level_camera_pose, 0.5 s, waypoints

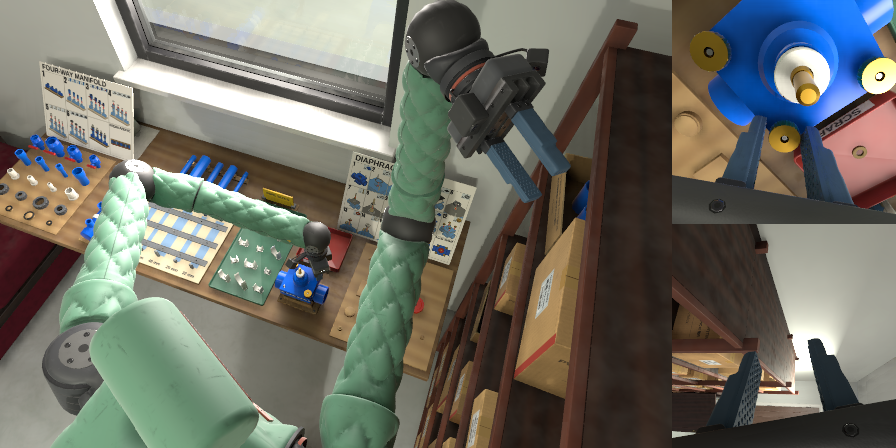R 215 391 314, 41 13 -90, 19 -98 -5, 40. L -49 1369 709, 0 100 0, -32 0 95, 31. Base. Camera 1482, 1 84 55, 100 -1 0
R554598328541513410519402495040 L488842427500600500468500595031 B500500500

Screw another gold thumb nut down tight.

L488842428500600500401500510031
